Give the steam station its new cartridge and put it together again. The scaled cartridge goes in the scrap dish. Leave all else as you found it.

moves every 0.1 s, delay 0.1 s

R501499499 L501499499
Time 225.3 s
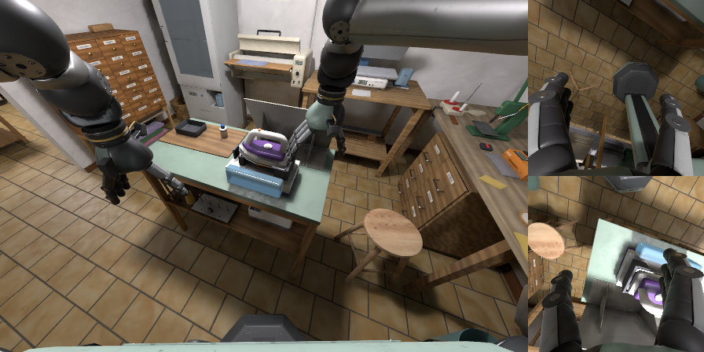C546 R539578352500600500400500499126t500425645i523574647m500574647r477574647e590502298 L434580317500600500600500501126t500576645i523426647m500426647r477426647e379505268

R501497499 L501497499
R500492499e499493501 L500492499e501492502
R500485498e499485502 L500484499e501484502
R500478498e499479501 L501478498e501478502
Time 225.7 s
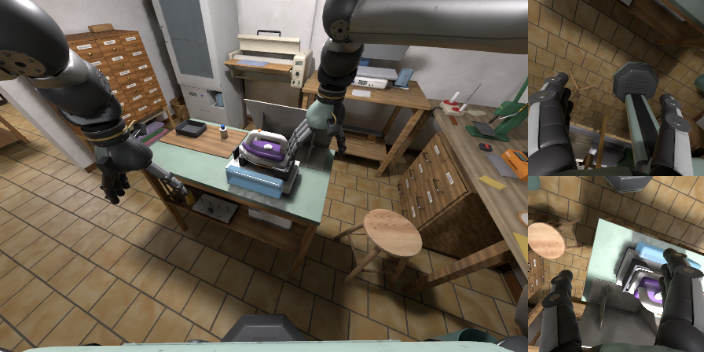C546 R539578352500600500400500499126t500425645i523574647m500574647r477574647e590503298 L434580317500600500600500501126t500576645i523426647m500426647r477426647e379506267

R501474498e498478500 L501474498e502477501
R501473499e497478500 L501473499e502477501
R501475499e497479501 L501475499e502478501
R501480499e498481501 L501479499e501480502
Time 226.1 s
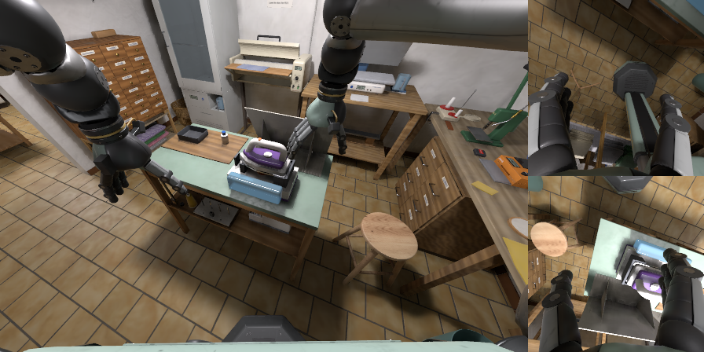C546 R539576352500600500400500499126t500425645i523574647m500574647r477574647e590502298 L434579317500600500600500501126t500576645i523426647m500426647r477426647e379505267

R500480499e499481501 L500480499e501480502
R500480499e498481502 L500480499e501480502
R501480499e499481501 L501479499e501480502
R501481499e499481501 L501480499e501480502
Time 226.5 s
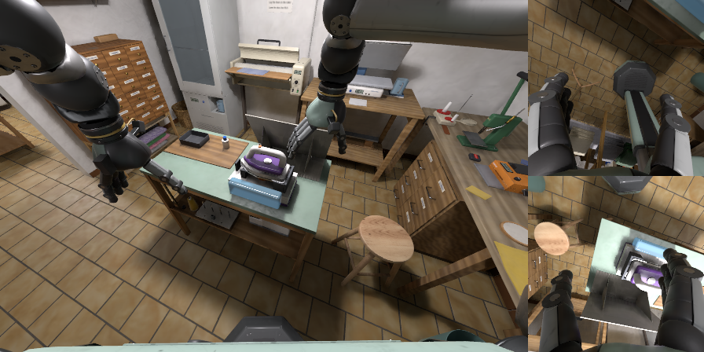C546 R539576352500600500400500499126t500425645i523574647m500574647r477574647e590501298 L434578317500600500600500501126t500576645i523426647m500426647r477426647e379504267

R501481498e499481502 L501481498e501481502
R501483498e500482502 L501484498e500481503
R501489499e500487503 L501489499e500486503
hold
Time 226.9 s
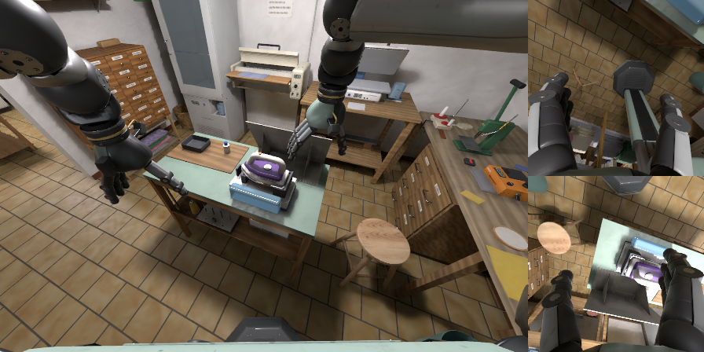C546 R539578352500600500400500499126t500425645i523574647m500574647r477574647e590502299 L434580317500600500600500501126t500576645i523426647m500426647r477426647e379505268

hold
hold
hold
R500498498
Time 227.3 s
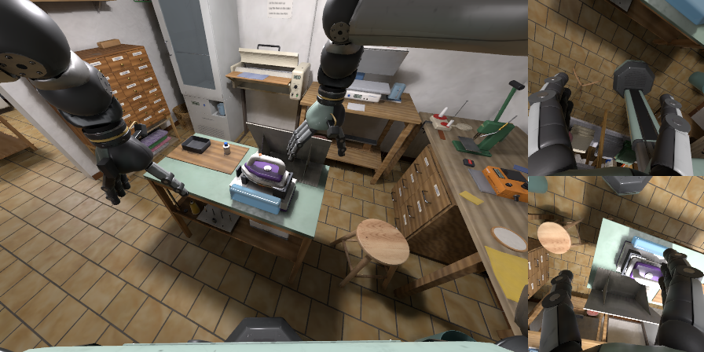C546 R539578352500600500400500499126t500425645i523574647m500574647r477574647e590502298 L434581317500600500600500501126t500576645i523426647m500426647r477426647e379505267

B501501499
B503506496
B507513491
L498500500 B512522485
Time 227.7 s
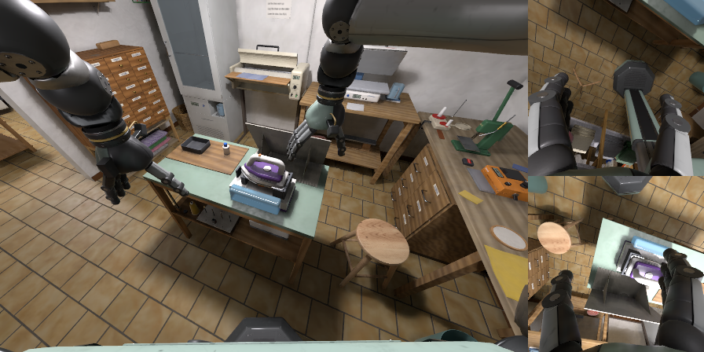C546 R538578352500600500400500499126t500425645i523574647m500574647r477574647e589502299 L434580317500600500600500501126t500576645i523426647m500426647r477426647e379505267

B517530479
B521536474
B525542469
B528547465
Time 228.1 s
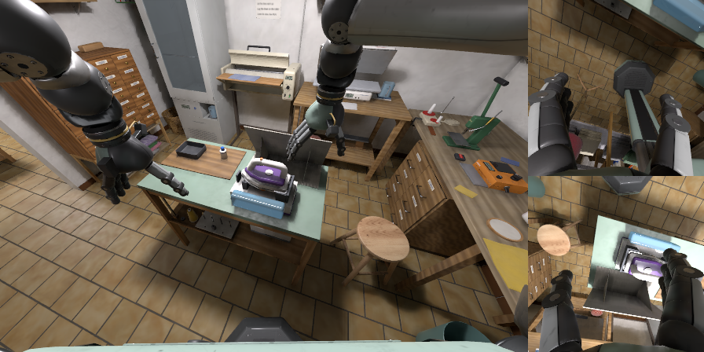C546 R539578352500600500400500499126t500425645i523574647m500574647r477574647e591502299 L434580317500600500600500501126t500576645i523426647m500426647r477426647e381505265

B530551462
B532555460
B534558458
B536560456
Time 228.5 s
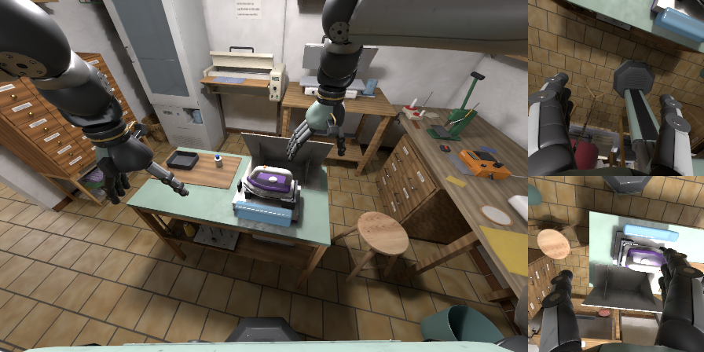C546 R539578352500600500400500499126t500425645i523574647m500574647r477574647e591502299 L434580317500600500600500501126t500576645i523426647m500426647r477426647e381505264

B536560456
B536561456
B534557458
B532554460
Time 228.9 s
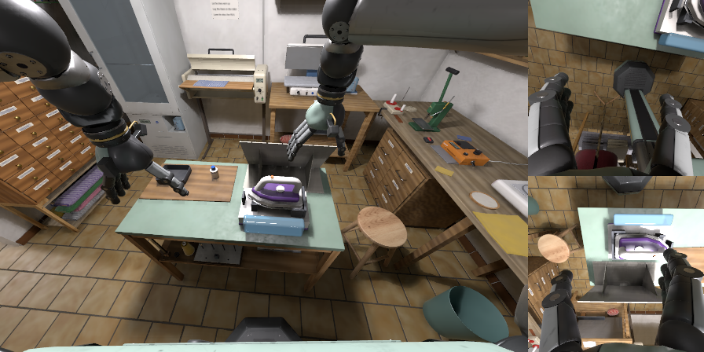C546 R539578352500600500400500499126t500425645i523574647m500574647r477574647e592502298 L434581317500600500600500501126t500576645i523426647m500426647r477426647e382505264

B531552462
B528547466
B524541470
B520535475
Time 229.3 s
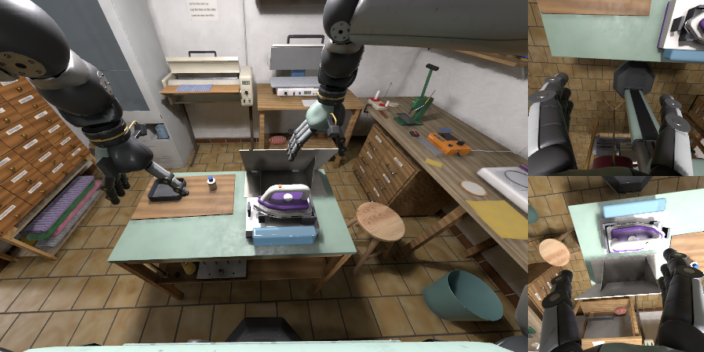C546 R539578352501600500400501499126t500425645i523574647m500574647r477574647e591502298 L434581316500600500600500501126t500576645i523426647m500426647r477426647e380504267

B516529479
B512521484
B507513490
hold
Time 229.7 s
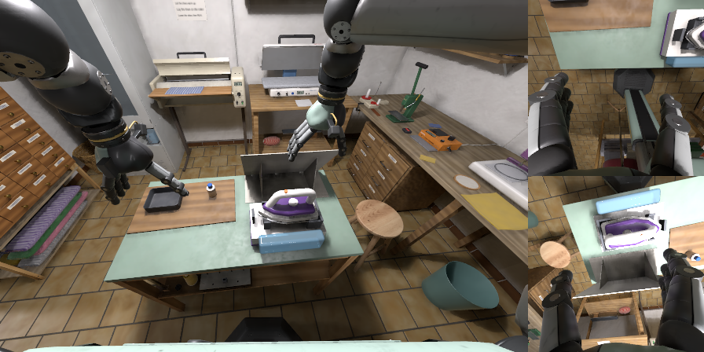C546 R539578351501600500400500499126t500425645i523574647m500574647r477574647e591502298 L434580316500600500600500501126t500576645i523426647m500426647r477426647e380504267

hold
hold
hold
hold
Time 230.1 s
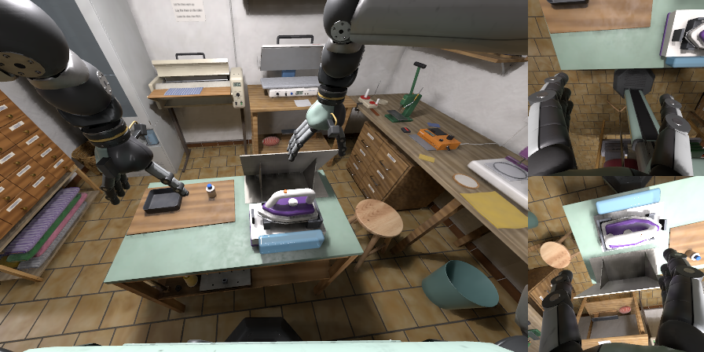C546 R539578352500600500400500499126t500425645i523574647m500574647r477574647e590502299 L434580316500600500600500501126t500576645i523426647m500426647r477426647e378504268

hold
hold
hold
hold
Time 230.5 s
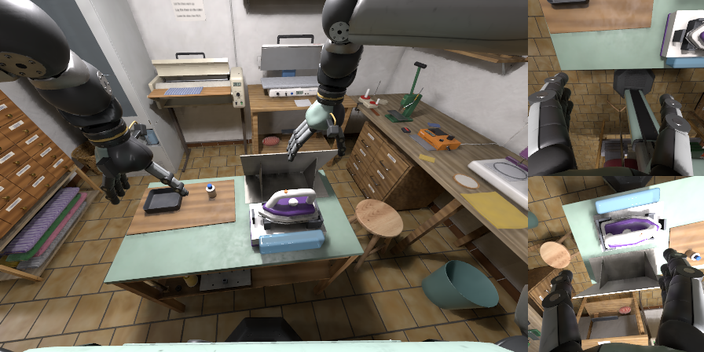C546 R539578352500600500400500499126t500425645i523574647m500574647r477574647e590502298 L434580316500600500600500501126t500576645i523426647m500426647r477426647e379505267

hold
R500500498500495500500t500501500i500499500m500499500r500499500e496496498
R498500498500490500500t500505500i500495500m500495500r500495500e493490495
R497500498500487500500t500508500i500492500m500492500r500492500e491488494
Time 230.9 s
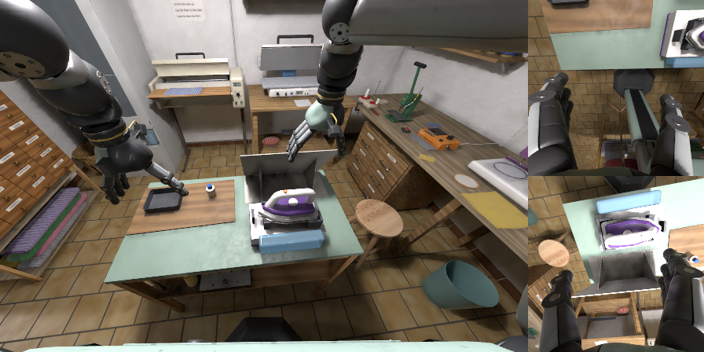C546 R538578351500600500400500491126t500426645i523572647m500572647r477572647e589499297 L434580317500600500600500501126t500576645i523426647m500426647r477426647e379505267

R496500498500484500500t500510500i500490500m500490500r500490500e491488494
R496501497500482500500t500510500i500490500m500490500r500490500e491489494
R497502497500482500500t500508500i500489500m500489500r500489500e493493496
R497503497500482500500t500507499i500489499m500489499r500489499
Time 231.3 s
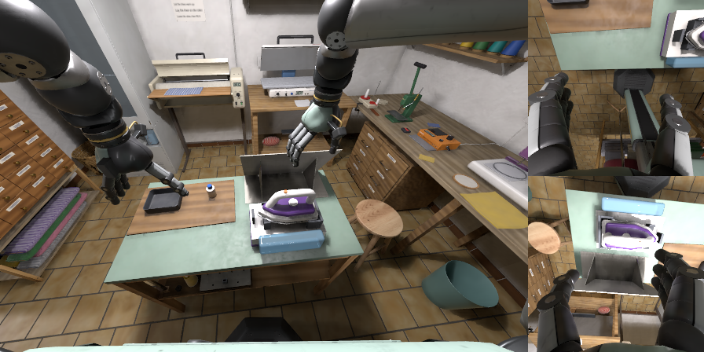C546 R537579351501600500405501469106t500436646i523561647m500561647r477561647e586495295 L434581317500600500600500501126t500576645i523426647m500426647r477426647e379505268

R497503497500482500500t500506499i500489499m500489499r500489499
R496504497500482501500t500506500i500490500m500490500r500490500
R496505497500482501500t500507499i500489500m500489500r500489500
R497506498501483500500t500508499i500489500m500489500r500489500
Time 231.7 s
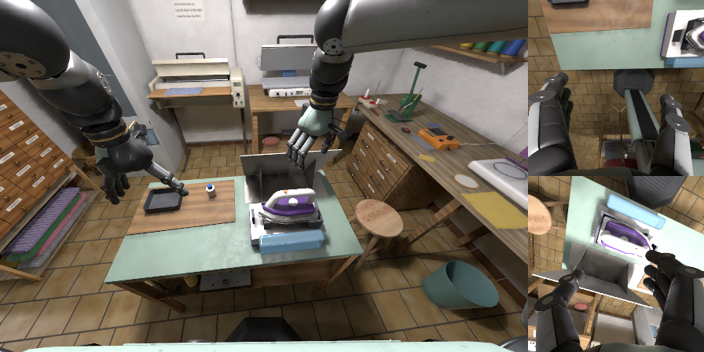C546 R534581350500600499419500442085t500444645i523547647m500547647r477547647e585494294 L434580317500600500600500501126t500576645i523426647m500426647r477426647e379505267

R496507498501482500500t500510500i500489500m500489500r500489500
R496508497500482500500t500510500i500495500m500495500r500495500
R496509497500482500500t500510500i500496500m500496500r500496500
R496510497500482500500t500510500e495500502
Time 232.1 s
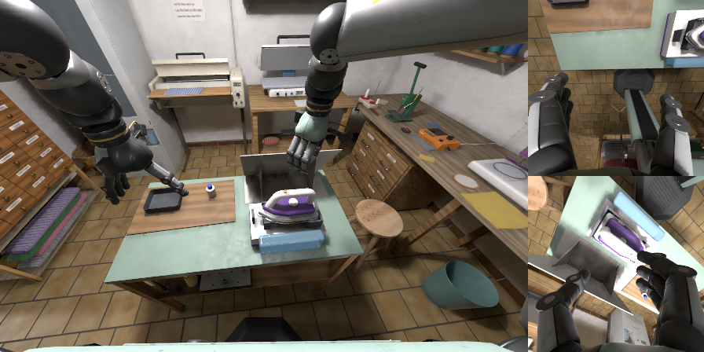C546 R533584350500600500435500424067t500453645i523538646m500538646r477538646e584495295 L434580317500600500600500501126t500576645i523426647m500426647r477426647e379505267

R497510497500483500500t500501500i500497500m500497500r500497500e495500502
R497512497500483500500t500511499i500492499m500492499r500492499e496502503
R497514497500482501500t500502500i500499500m500499500r500499500
R497516497500482501500t500504500i500499500m500499500r500499500e499509508
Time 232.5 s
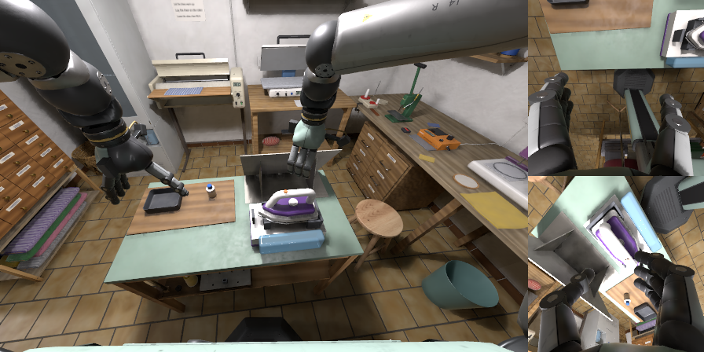C546 R531589349501600500458500409054t500461645i523533646m500533646r477533646e582495296 L434580317500600500600500501126t500576645i523426647m500426647r477426647e379505268

R497517498500483500500i500503501m500503501r500503501e501513511
R496520497500482500500
R497522497501482500500i500502500m500502500r500502500
R497524497501483500500
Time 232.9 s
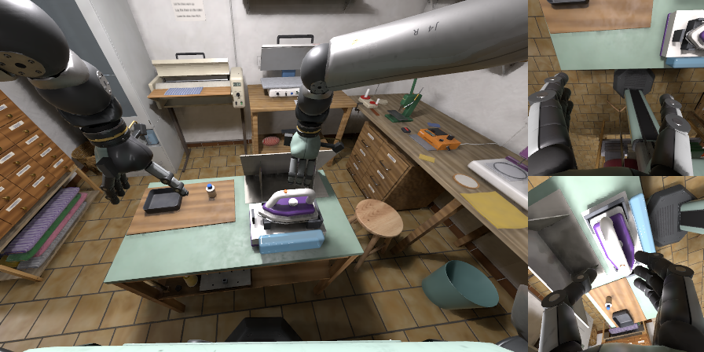C546 R529599348500600500487500401055t500462645i523535647m500535647r477535647e582500300 L434580317500600500600500501126t500576645i523426647m500426647r477426647e379505267

R497525498500485500500e498516513
R497528498500487500500e501521515
R498527499500491501500
R500525499500494501500
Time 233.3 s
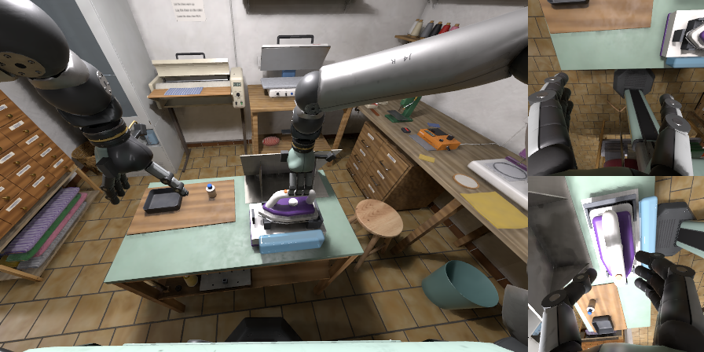C546 R527609348500600500505500400055t500462645i523536646m500536646r477536646e582505304 L434580317500600500600500501126t500576645i523426647m500426647r477426647e379505267

R500520499501496500500
R500515498501497500500
R501510498500498500500
R501505499
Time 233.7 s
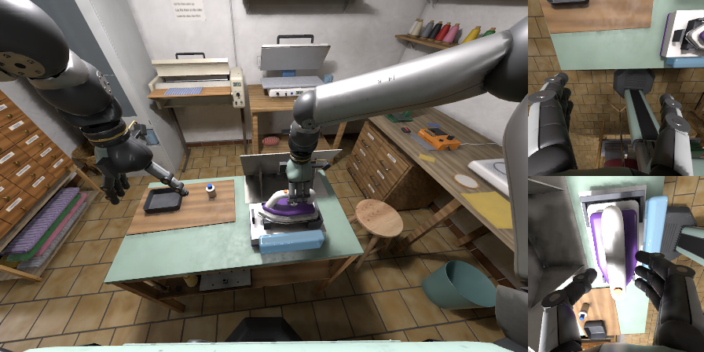C546 R527618348500600500511500401055t500462645i523536646m500536646r477536646e581510307 L434580316500600500600500501126t500576645i523426647m500426647r477426647e379505267

hold
hold
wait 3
R502498498
hold
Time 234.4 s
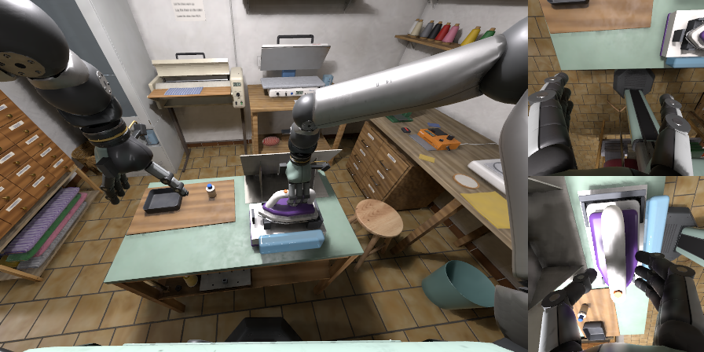C546 R527619348500600500511500401055t500462645i523536646m500536646r477536646e581511308 L434580316500600500600500501126t500576645i523426647m500426647r477426647e379505267

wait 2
R500500499t500503500i500497500m500497500r500497500
Rt500505500i500495500m500495500r500495500
R500501498
Rt500505500i500495500m500495500r500495500
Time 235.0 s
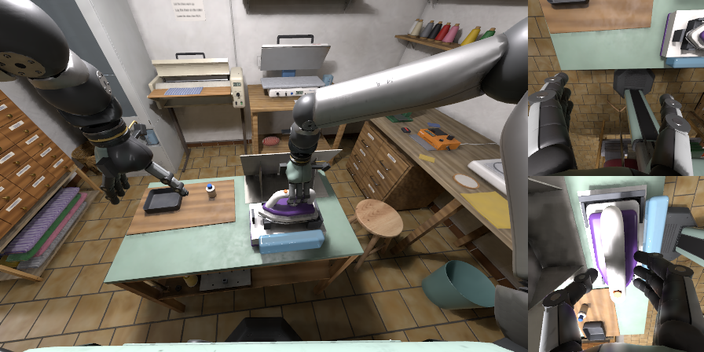C546 R527619348500600500511500401050t500465645i523533647m500533647r477533647e581511308 L434580316500600500600500501126t500576645i523426647m500426647r477426647e379505267

R501501499t500505500i500495500m500495500r500495500
R501500499t500505500i500495500m500495500r500495500
Rt500505500i500495500m500495500r500495500
Rt500505500i500495500m500495500r500495500
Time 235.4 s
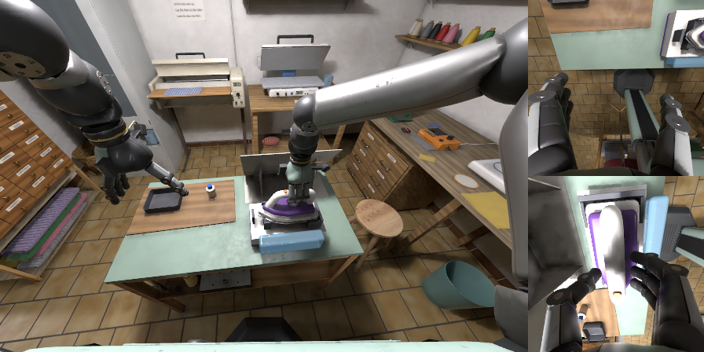C546 R527619348500600500511500401040t500470645i523527647m500527647r477527647e581511308 L434580316500600500600500501126t500576645i523426647m500426647r477426647e379505267

Rt500505500i500495500m500495500r500495500
Rt500505500i500495500m500495500r500495500
Rt500505500i500495500m500495500r500495500
Rt500505500i500495500m500495500r500495500
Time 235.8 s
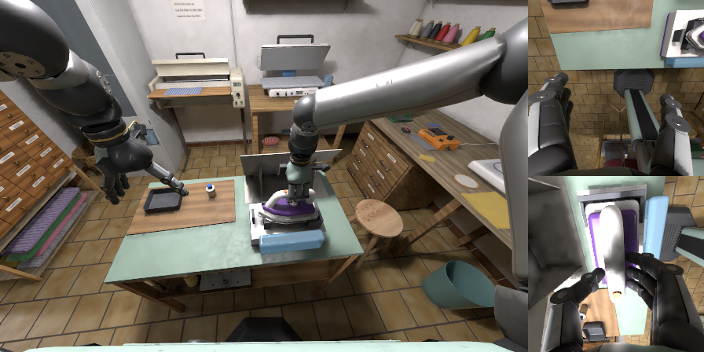C546 R527619348500600500511500401029t500475645i523522647m500522647r477522647e581511308 L434580316500600500600500501126t500576645i523426647m500426647r477426647e379505267

Rt500505500i500495500m500495500r500495500
Rt500506498i500497499m500497499r500497499
Rt500518493i500491497m500491497r500491497
Rt500529485i500485494m500485494r500485494
Rt500531484i500484494m500484494r500484494
Rt500531484i500483493m500483493r500483493
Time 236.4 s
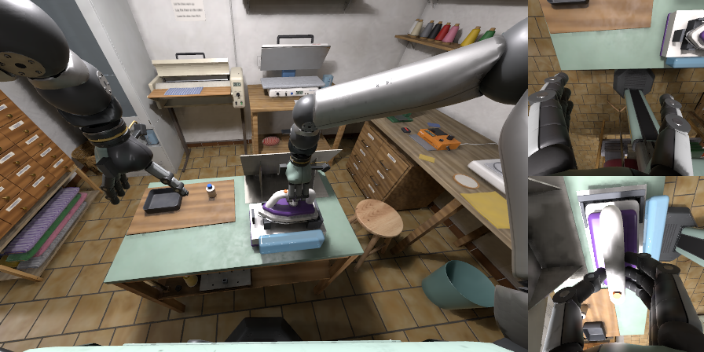C546 R527619348500600500511500401022t500479644i523519646m500519646r477519646e581511308 L434580317500600500600500501126t500576645i523426647m500426647r477426647e379505267

Rt500530485
hold
R501497499i500483494m500483494r500483494
R500494499
R500490499
R500486499
R500483498
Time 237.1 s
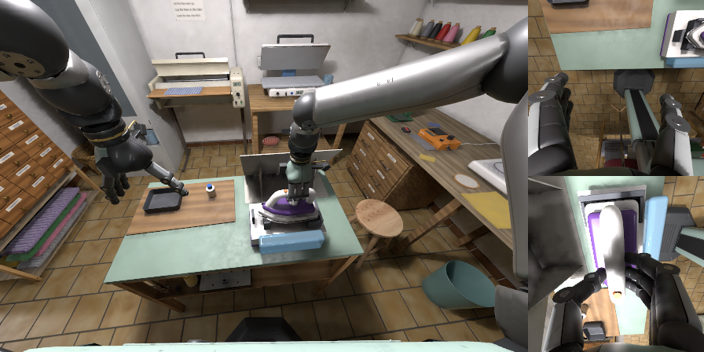C546 R527617347500600500511500401022t500479644i523519646m500519646r477519646e581510307 L434580316500600500600500501126t500576645i523426647m500426647r477426647e379504267

R501480498
R501481499
R501483499
R500486498
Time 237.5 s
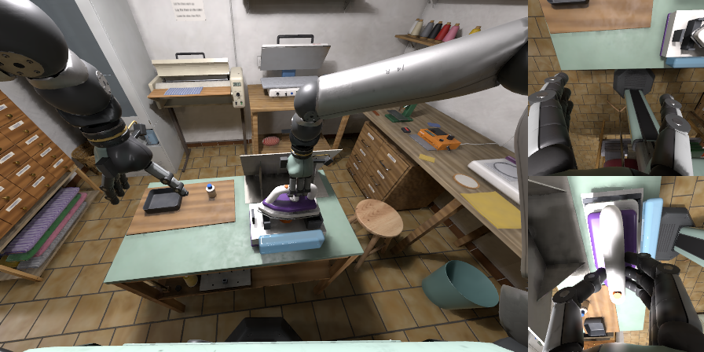C546 R527611347500600500511500401022t500479644i523519646m500519646r477519646e582507305 L434580316500600500600500501126t500576645i523426647m500426647r477426647e379505267

R500487498
R501489498
R501490498
hold
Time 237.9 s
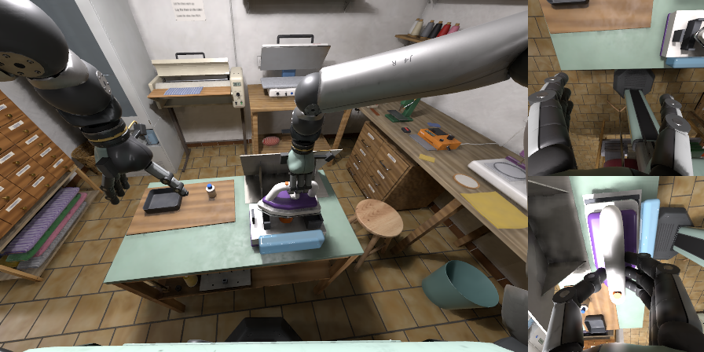C546 R527608347500600500511500401022t500479644i523519646m500519646r477519646e582505304 L434580316500600500600500501126t500576645i523426647m500426647r477426647e379505267

hold
R502496499
R506496499500503500500
R512496498500507500500
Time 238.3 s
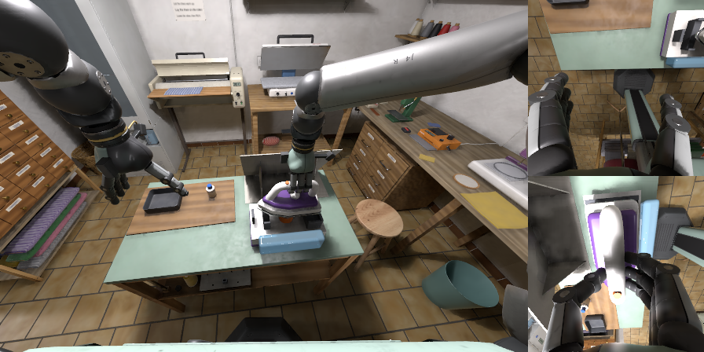C546 R528607347500600500510500400022t500479644i523519647m500519646r477519646e583505303 L434580316500600500600500501126t500576645i523426647m500426647r477426647e379505267

R518496498501510500500
R522496498501512500500e515500495
R524496497500512500500e516502495
R524496497500512500500e519507496
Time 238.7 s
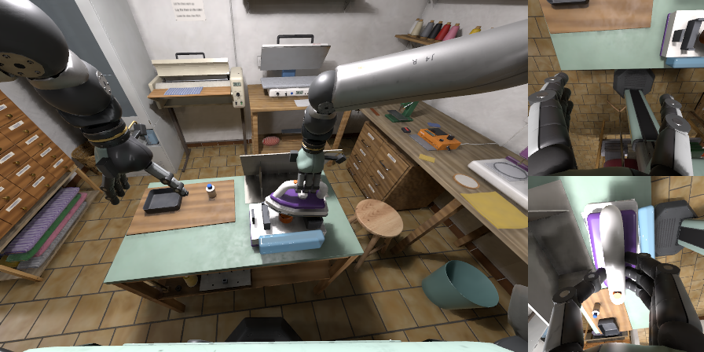C546 R536608347500600500493500400022t500479644i523519646m500519646r477519647e590506301 L434580316500600500600500501126t500576645i523426647m500426647r477426647e379505267

R524496498500513500500e521511497
R523496498500513500500e518509496
R523495498500513500500e516505494
R522495498500513500500e514502493
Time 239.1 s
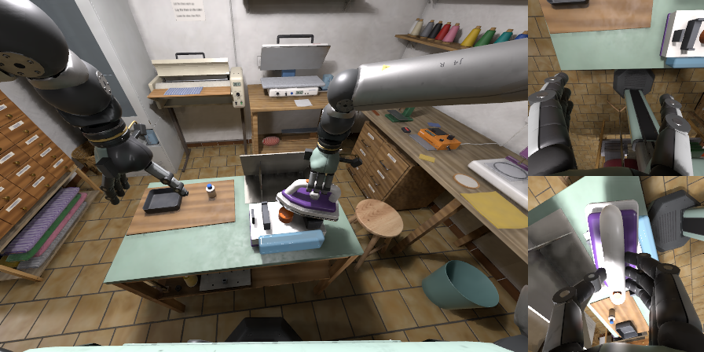C546 R547607347500600500473500404022t500479644i523519647m500519646r477519647e599510299 L434580316500600500600500501126t500576645i523426647m500426647r477426647e379505267

R522495497500513500500e514502493
R523495497500512500500e514503493
R523495498501512500500e513502492
R523496498501513500500e512502492
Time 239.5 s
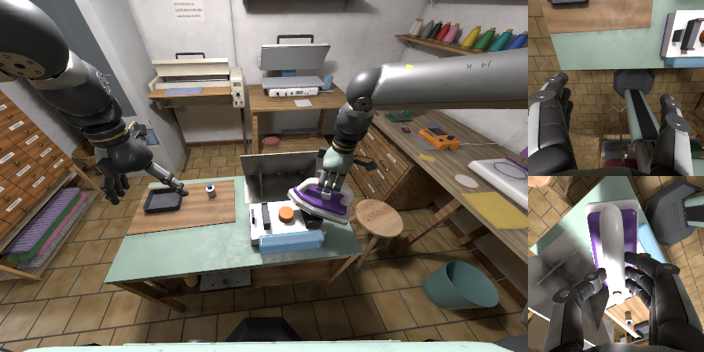C546 R556607346500600500456500410022t500479644i523519647m500519646r477519647e606511295 L434580316500600500600500501126t500576645i523426647m500426647r477426647e379505267

R522496498500513500500e511503493
R522495497500513500500e511504493
R523495498500513499500e511503492
R522495498500513499500e510503493
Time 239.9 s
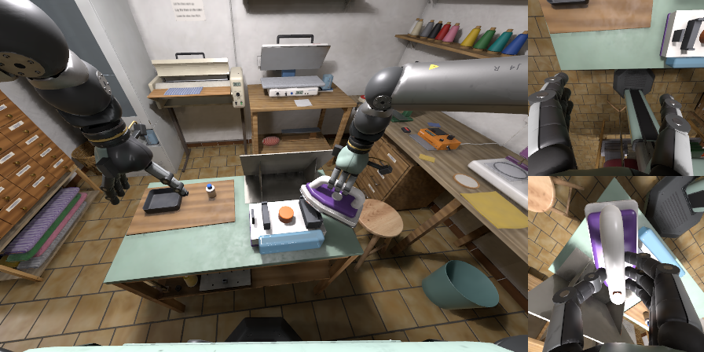C546 R566607346500600500439500421022t500479644i523519647m500519646r477519647e612513291 L434580316500600500600500501126t500576645i523426647m500426647r477426647e379505267

R522495498500513500500e511503492
R522495498501512500500e511503492
R522496498501512500500e510503492
R523496497500513500500e508503493
